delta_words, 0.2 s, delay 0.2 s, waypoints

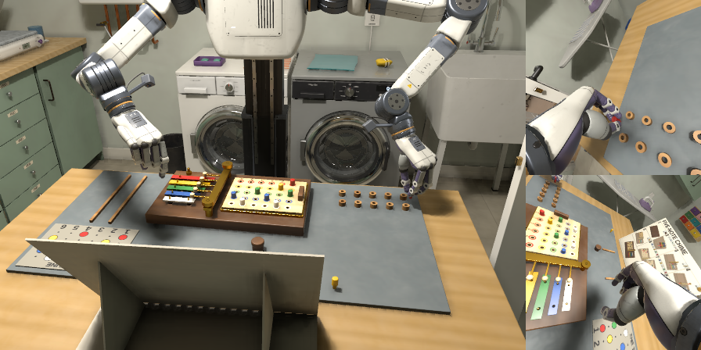R -259 468 895, 1 100 0, 78 0 -63, 30, tips 15 16 124, 15 77 125, 6 44 74, -10 40 66, -22 39 59. L 367 584 977, 0 100 0, -59 0 80, 3, tips 15 -37 124, 24 -53 126, 5 -57 125, -10 -42 56, -22 -42 51. Base. Camera 1490, -1 48 88, 100 2 0

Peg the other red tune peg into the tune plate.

R right 1 cw 1 close 1t501499500i500500500m500500499r500500499l500500500 L left 4 up 34 tipaway 0 close 3t500489497i499505498m500505497r500501501l501500500 B500500500
